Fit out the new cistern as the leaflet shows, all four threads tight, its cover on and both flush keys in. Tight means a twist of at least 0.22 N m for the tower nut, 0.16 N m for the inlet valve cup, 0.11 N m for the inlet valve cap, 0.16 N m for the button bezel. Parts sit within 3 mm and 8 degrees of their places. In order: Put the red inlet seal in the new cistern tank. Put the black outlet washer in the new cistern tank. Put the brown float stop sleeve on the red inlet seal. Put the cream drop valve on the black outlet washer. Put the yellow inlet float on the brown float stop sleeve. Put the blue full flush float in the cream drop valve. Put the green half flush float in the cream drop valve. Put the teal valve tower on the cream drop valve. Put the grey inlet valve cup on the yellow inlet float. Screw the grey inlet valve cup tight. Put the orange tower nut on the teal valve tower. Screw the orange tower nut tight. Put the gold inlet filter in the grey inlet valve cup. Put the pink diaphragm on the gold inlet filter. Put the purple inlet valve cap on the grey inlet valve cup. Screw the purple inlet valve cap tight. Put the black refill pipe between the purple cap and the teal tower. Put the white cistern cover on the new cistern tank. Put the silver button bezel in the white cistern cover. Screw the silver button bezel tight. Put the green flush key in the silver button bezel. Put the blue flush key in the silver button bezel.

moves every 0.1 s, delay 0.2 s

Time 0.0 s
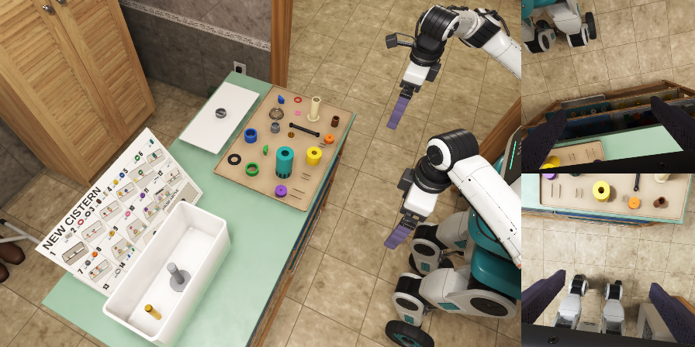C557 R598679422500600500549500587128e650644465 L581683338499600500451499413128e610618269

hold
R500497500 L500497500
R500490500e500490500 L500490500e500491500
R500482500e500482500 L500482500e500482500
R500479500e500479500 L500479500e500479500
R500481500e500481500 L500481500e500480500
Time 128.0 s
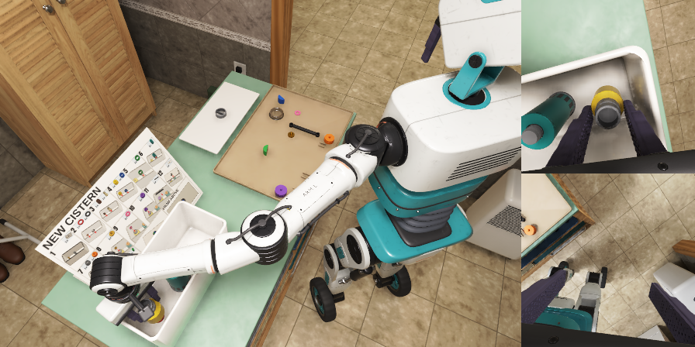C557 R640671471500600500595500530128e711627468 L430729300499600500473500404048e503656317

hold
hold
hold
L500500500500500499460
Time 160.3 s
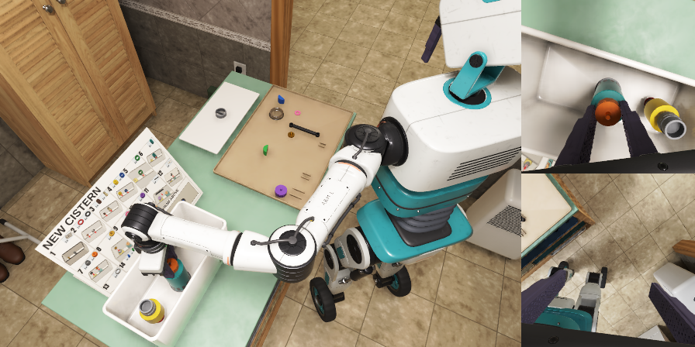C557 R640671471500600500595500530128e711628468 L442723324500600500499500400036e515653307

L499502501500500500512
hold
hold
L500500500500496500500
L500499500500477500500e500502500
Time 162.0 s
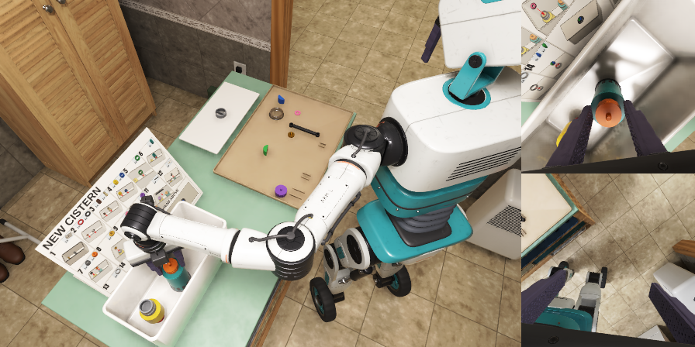C557 R640671471500600500595500530128e711628468 L442724324500600500582500557048e515650307

L500500500500447500500
L500500500500448500500e500499500
L500500500500448500500
L500500500500447500500
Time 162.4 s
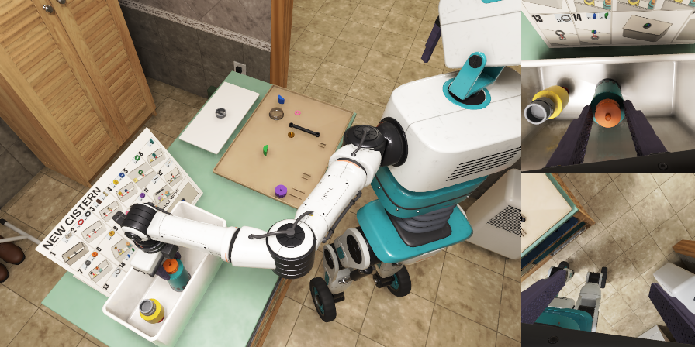C557 R640671471500600500595500530128e711628468 L442724324500600500515500599048e515649307

L500500500500447500500e500495501
L500499500500447500500
L500499500500447500500e499496501
L500500500500447500500
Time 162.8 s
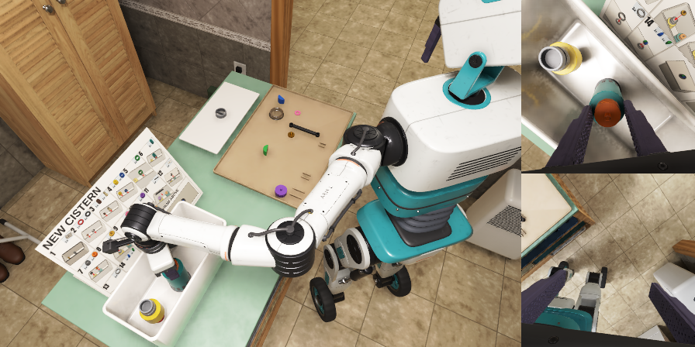C557 R640671471500600500595500530128e711628468 L442724324500600500430500572048e515646308

L500501500500447500500
L500500500500447500500e500496501
L500499500500447500500
L500500500500447500500
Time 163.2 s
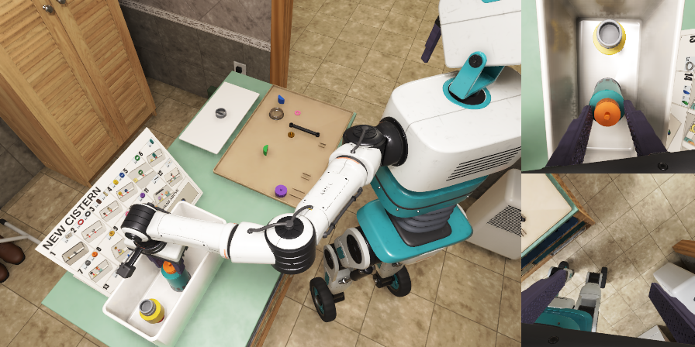C557 R640671471500600500595500530128e711628468 L442724324500600500400500508048e514644308

L500500499500447500500e499493502
L500500500500447500500
L501500500500451499500e499495502
L500500500500470499500
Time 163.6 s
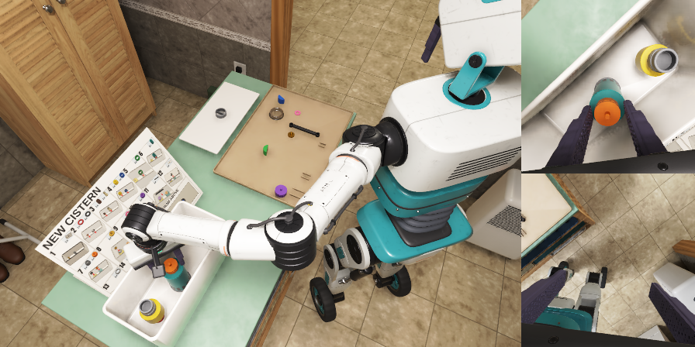C557 R640671471500600500595500530128e711628468 L442724324499600500426500433048e514641309

L500500500500490500500
hold
hold
L500500500500500500460
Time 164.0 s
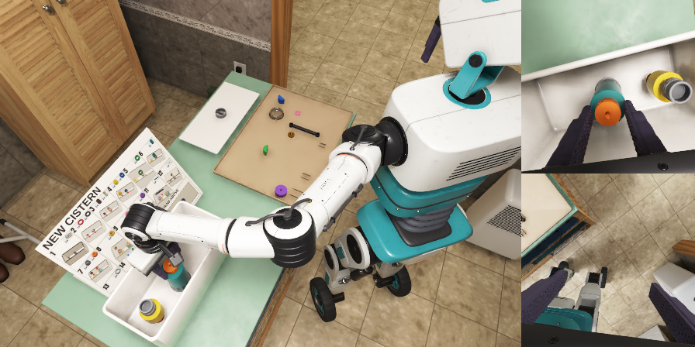C557 R640671471500600500595500530128e711627468 L442724324500600500447500415048e514640310

L500500500500500500460
L500500500500500500460
L500500500500500500460
L500500500500500500490
L500500500500500500490
